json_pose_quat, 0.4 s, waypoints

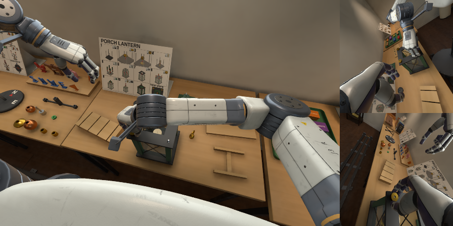R 331 202 984, 0 0 -100, 43 90 0, 18, tips 14 31 124, 24 64 125, 6 63 124, -10 40 59, -21 39 53. L 426 393 1108, 0 0 -100, -25 97 0, 44, tips 15 -17 124, 24 -77 125, 6 -76 125, -10 -40 66, -21 -39 59. Base. Head 14 55. Camera 120 16 1455, 56 14 -82, 24 -97 0
{"right": {"position": [0.331, 0.202, 0.984], "rotation": [0.002, -0.223, -0.975, 0.001], "gripper": 0.018, "thumb": [0.014, 0.031, 0.124], "index": [0.024, 0.064, 0.125], "middle": [0.006, 0.063, 0.124], "ring": [-0.010, 0.040, 0.059], "little": [-0.021, 0.039, 0.053]}, "left": {"position": [0.426, 0.393, 1.108], "rotation": [0.000, 0.125, -0.992, -0.001], "gripper": 0.044, "thumb": [0.015, -0.017, 0.124], "index": [0.024, -0.077, 0.125], "middle": [0.006, -0.076, 0.125], "ring": [-0.010, -0.040, 0.066], "little": [-0.021, -0.039, 0.059]}, "base": [0.000, 0.000, 0.000], "head": [0.240, 0.961]}

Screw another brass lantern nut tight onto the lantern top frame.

{"right": {"position": [0.330, 0.205, 0.985], "rotation": [-0.001, -0.621, -0.784, -0.001], "gripper": 0.005, "middle": [0.006, 0.064, 0.125]}, "left": {"position": [0.425, 0.394, 1.107], "thumb": [0.015, -0.018, 0.124], "ring": [-0.010, -0.040, 0.065], "little": [-0.021, -0.040, 0.059]}, "base": [0.000, 0.000, 0.001]}
